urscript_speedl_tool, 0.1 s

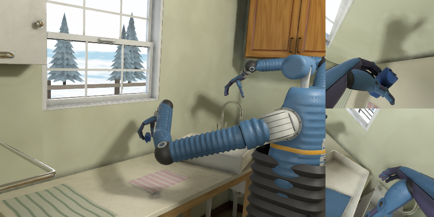R 527 237 2231, 0 100 0, -74 0 68, 116, tips 15 -27 139, 23 111 142, 6 111 142, -11 111 137. L -63 508 1942, -1 100 1, 100 1 -1, 55, tips 15 -3 144, 23 -72 142, 6 -73 142, -10 -75 137. Camera 703, 1 16 99, 100 -5 0

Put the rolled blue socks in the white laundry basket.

speedl(in_tool([0.000, 0.000, 0.000, 0.00, 0.00, 0.00]), a=5) # right
rq_move(0) # right
set_thumb([0.000, 0.000, 0.000]) # right
set_index([0.000, 0.000, 0.000]) # right
set_middle([0.000, 0.000, 0.000]) # right
set_ring([0.000, 0.000, 0.000]) # right
speedl(in_tool([0.005, 0.026, -0.001, 0.00, -0.01, 0.05]), a=5) # left
rq_move(169) # left
set_thumb([0.000, 0.000, 0.000]) # left
set_index([0.000, 0.000, 0.000]) # left
set_middle([0.000, 0.000, 0.000]) # left
set_ring([0.000, 0.000, 0.000]) # left
